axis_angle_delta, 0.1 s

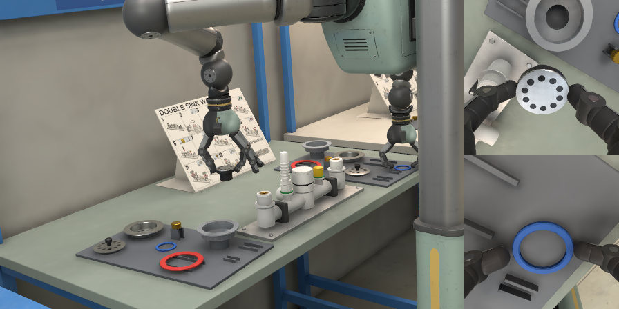R 271 -494 13, 0 0 -100, -83 -55 0, 53, tips 0 -36 132, 23 102 129, 0 35 134, -23 99 132. L 372 239 201, 0 0 -100, 85 53 0, 42, tips 0 32 145, 23 -78 145, 0 -28 146, -23 -85 143. Base. Camera -707 1397 641, 65 -72 -25, -75 -65 -9

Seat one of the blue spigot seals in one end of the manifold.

right position: 0.0 -0.1 -0.1; rotation: -0.39 -0.90 0.17 0.1; gripper: 5.5; thumb: 0.0 -0.2 0.2; index: 0.0 0.0 0.0; middle: 0.0 0.0 0.0; ring: 0.0 0.3 -0.3
left position: 0.5 -5.0 1.7; rotation: -0.69 0.61 -0.39 0.3; gripper: 2.8; thumb: 0.0 -0.9 -0.2; index: 0.0 0.0 0.0; middle: 0.0 1.2 -0.3; ring: 0.0 -0.5 -0.3
base: 0.0 0.0 0.0
